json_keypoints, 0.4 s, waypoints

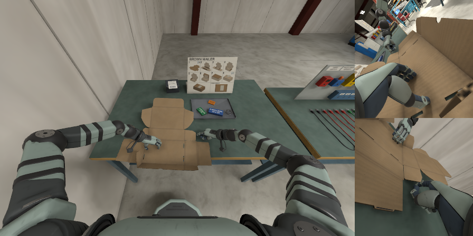R 534 -181 858, 13 20 -97, 53 81 24, 0, tips 28 66 79, 24 92 102, 4 34 54, -8 32 50. L 458 151 874, -5 -2 -100, -13 99 -1, 57, tips 13 -2 104, 18 -72 105, 4 -73 104, -10 -75 102. Base. Head 0 50. Camera 127 -1 1558, 64 0 -77, 0 -100 0
{"right": {"points": [518.6, -205.0, 974.4, 529.2, -188.8, 855.6, 539.8, -172.6, 860.4], "thumb": [27.8, 66.0, 79.2], "index": [23.8, 92.2, 101.7], "middle": [4.3, 33.6, 53.7], "ring": [-8.1, 31.5, 49.7]}, "left": {"points": [463.8, 152.9, 993.9, 452.6, 189.5, 873.7, 462.6, 112.7, 874.3], "thumb": [13.2, -2.5, 103.9], "index": [17.6, -72.1, 105.3], "middle": [3.9, -72.8, 103.9], "ring": [-10.3, -74.9, 102.3]}, "base": [0.0, 0.0, 0.000], "head": [0.002, 0.873]}

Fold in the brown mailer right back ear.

{"right": {"points": [501.2, -184.7, 1003.6, 510.3, -167.3, 884.8, 519.3, -150.1, 889.7], "thumb": [27.8, 65.9, 79.1], "index": [23.6, 93.7, 101.2], "middle": [4.3, 33.5, 53.2], "ring": [-8.5, 31.4, 49.8]}, "left": {"points": [463.7, 154.3, 982.7, 451.0, 190.7, 862.9, 461.0, 115.6, 863.1], "thumb": [12.3, -5.4, 104.0], "index": [17.6, -74.1, 105.3], "middle": [3.1, -73.4, 105.2], "ring": [-10.4, -74.7, 102.3]}, "base": [0.0, -0.1, -0.001], "head": [0.000, 0.872]}
